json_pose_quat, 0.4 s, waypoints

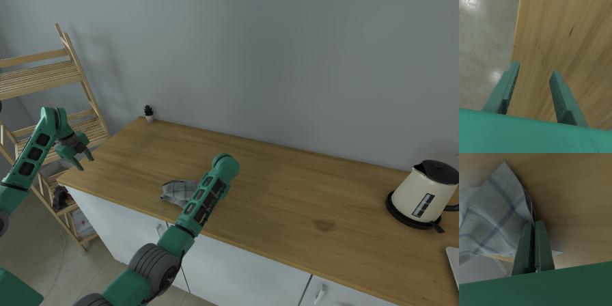R 628 -232 873, 0 40 -92, -1 -92 -40, 4. L 545 290 991, 10 0 -100, 100 0 10, 48. Base. Camera 69 -570 1655, 72 29 -63, 36 -93 -3
{"right": {"position": [0.628, -0.232, 0.873], "rotation": [0.202, -0.979, 0.005, -0.001], "gripper": 0.004}, "left": {"position": [0.545, 0.290, 0.991], "rotation": [0.033, 0.706, 0.706, 0.036], "gripper": 0.048}, "base": [0.000, 0.000, 0.000]}

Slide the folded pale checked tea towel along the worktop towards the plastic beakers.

{"right": {"position": [0.623, -0.249, 0.916], "rotation": [0.196, -0.981, -0.004, -0.001], "gripper": 0.041}}
